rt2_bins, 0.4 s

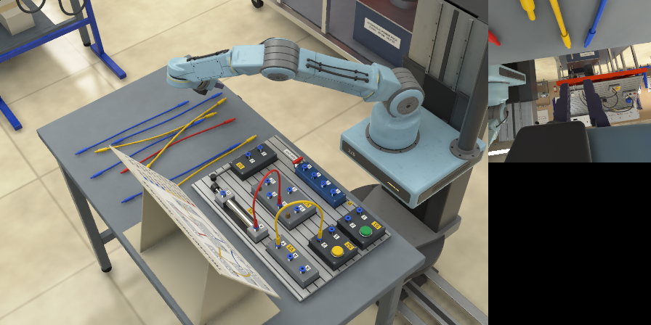R 412 -434 85, -70 -10 -71, 15 -99 -1, 20. Base. Camera 1201 881 1398, -37 -56 -74, -80 60 -5

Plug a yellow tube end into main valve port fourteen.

0 128 128 97 127 133 129 186 128 128 128
